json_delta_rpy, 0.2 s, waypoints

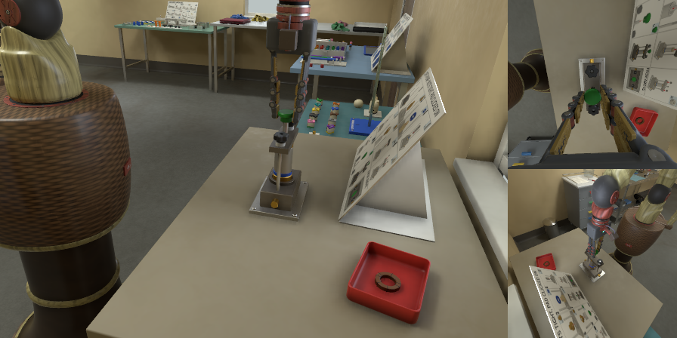R 592 -136 1018, 0 0 -100, 96 -28 0, 33. Base. Camera 495 -913 1263, 4 89 -44, 100 -3 3

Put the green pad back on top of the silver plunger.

{"arm": {"position": {"x": 0.9, "y": -0.2, "z": -5.5}, "grip": 0.15}, "base": {"forward": 0.1, "left": -0.1, "turn_left": 0.0}}
